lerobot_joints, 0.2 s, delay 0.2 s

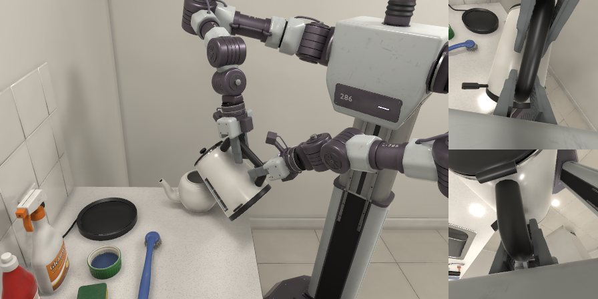R joints 110 56 -117 132 -59 6 69, 384 -211 242, -1 29 -96, -100 -9 -1, 24. L joints 82 15 -111 117 -16 -22 -95, 379 -178 221, 6 -80 -60, -100 -8 2, 23. Torso joints 940. Camera 1037 280 740, -66 -57 -49, -67 74 5
{"right_j1.pos": 110.0, "right_j2.pos": 56.4, "right_j3.pos": -117.5, "right_j4.pos": 132.0, "right_j5.pos": -59.1, "right_j6.pos": 6.4, "right_j7.pos": 68.7, "right_grip.pos": 23, "left_j1.pos": 82.0, "left_j2.pos": 15.4, "left_j3.pos": -111.2, "left_j4.pos": 117.3, "left_j5.pos": -15.6, "left_j6.pos": -22.0, "left_j7.pos": -94.7, "left_grip.pos": 22, "t1.pos": 939.6}

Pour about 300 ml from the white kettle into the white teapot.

{"right_j1.pos": 109.8, "right_j2.pos": 59.0, "right_j3.pos": -116.8, "right_j4.pos": 131.3, "right_j5.pos": -57.6, "right_j6.pos": 8.4, "right_j7.pos": 66.4, "right_grip.pos": 0, "left_j1.pos": 85.2, "left_j2.pos": 14.0, "left_j3.pos": -111.0, "left_j4.pos": 117.9, "left_j5.pos": -19.9, "left_j6.pos": -21.7, "left_j7.pos": -89.8, "left_grip.pos": 0, "t1.pos": 940.0}
